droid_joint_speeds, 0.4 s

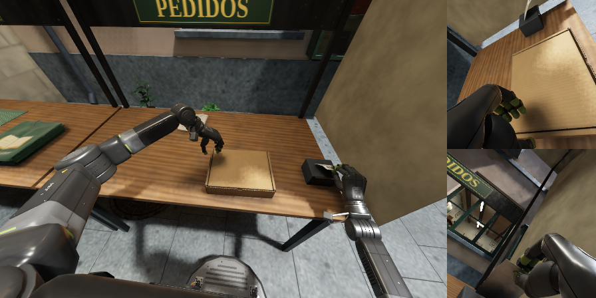R joints -12 30 7 94 19 23 13, 489 -405 962, 94 2 -33, 33 -1 94, 0, tips 16 43 123, 21 53 125, 5 54 125, -12 50 121, -27 50 109. L joints 67 34 -67 82 83 -67 -25, 530 115 968, -4 7 -100, -42 91 8, 39, tips 15 -20 125, 21 -74 126, 4 -74 125, -12 -75 121, -27 -77 109. Torso joints 370. Base. Camera 73 8 1463, 69 8 -72, 11 -99 0

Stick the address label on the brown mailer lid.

[-0.02, 0.00, 0.07, 0.18, 0.02, -0.19, -0.01, 1.00, 0.000, -0.005, 0.002, 0.000, 0.000, 0.000, 0.000, -0.003, -0.003, 0.000, -0.004, 0.000, 0.000, 0.000, 0.000, 0.00, 0.00, 0.00, 0.00, 0.00, 0.00, 0.00, 0.59, 0.000, 0.000, 0.000, 0.000, 0.000, 0.000, 0.000, 0.000, 0.000, 0.000, 0.000, 0.000, 0.000, 0.000, 0.000, 0.000, 0.000, 0.000, 0.000]
